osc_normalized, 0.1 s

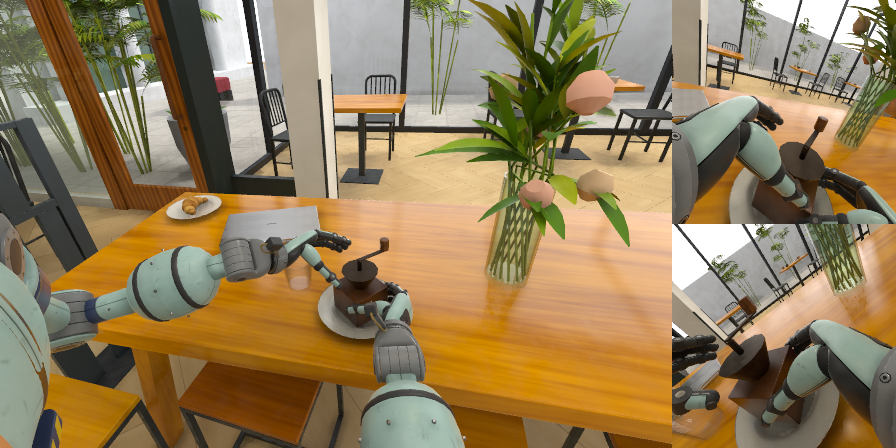R 557 292 64, -9 91 -40, 100 10 0, 94, tips 15 -6 124, 21 106 124, 4 101 125, -13 100 122. L 526 353 137, 68 -43 -59, -63 -75 -18, 96, tips 15 12 123, 21 -106 124, 4 -106 125, -13 -107 122. Camera 247 -145 561, 42 76 -50, 86 -50 -5

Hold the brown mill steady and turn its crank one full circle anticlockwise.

[0.000, 0.000, 0.000, 0.000, 0.000, 0.000, -0.90, 0.000, 0.000, 0.000, 0.000, 0.000, 0.000, 0.000, 0.000, 0.000, 0.000, 0.031, -0.001, 0.043, -0.004, 0.075, -0.066, 0.020, 0.074, -1.00, 0.000, 0.000, 0.000, 0.000, 0.000, 0.000, 0.000, 0.000, 0.000, 0.000, 0.000, 0.000]
